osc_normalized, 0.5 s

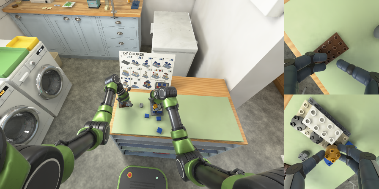R 550 -44 97, -1 -3 -100, -65 -76 3, 24, tips 0 -21 145, 12 21 147, -12 20 147. L 578 178 37, 0 0 -100, -49 -87 0, 19, tips 0 18 130, 12 -17 130, -12 -18 131. Base. Camera 106 7 884, 56 5 -83, 9 -100 0

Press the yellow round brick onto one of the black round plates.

[0.002, -0.005, -0.020, 0.000, 0.000, 0.000, 0.85, 0.000, 0.000, 0.000, 0.000, 0.000, 0.000, 0.000, 0.000, 0.000, 0.000, 0.000, 0.000, 0.000, 0.000, 0.000, 0.70, 0.000, 0.000, 0.000, 0.000, 0.000, 0.000, 0.000, 0.000, 0.000, 0.000, 0.000, 0.000]
